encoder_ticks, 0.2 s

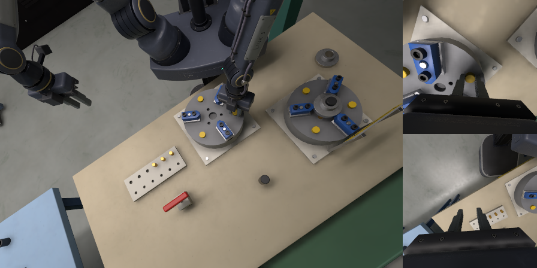R joints 12 -3 -18 111 -20 63 -22, 301 -419 292, 0 1 -100, 1 100 1, 32. L joints -26 45 -5 127 -59 15 45, 351 63 89, 11 -8 -99, 57 82 0, 23. Torso joints 589. Base. Camera 638 22 763, -31 -14 -94, 13 97 -19
2189,2013,1843,3312,1820,2765,1797,32,1750,2558,1987,3492,1376,2223,2556,23,589,0,0,2048

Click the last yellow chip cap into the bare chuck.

2189,2013,1843,3312,1820,2765,1796,32,1750,2560,1986,3491,1376,2223,2557,33,589,0,0,2048
